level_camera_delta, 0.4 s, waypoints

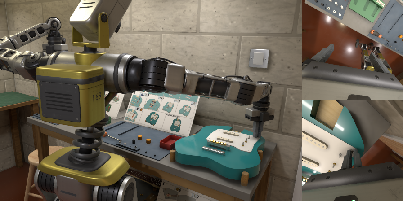R 476 434 1069, 0 100 0, 98 0 22, 8. L -448 181 1232, 0 100 0, 93 0 -36, 110. Base. Camera 503, 0 26 97, 100 -1 0

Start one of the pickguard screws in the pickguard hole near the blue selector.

R500501500500601500493 L500500500 B500500500
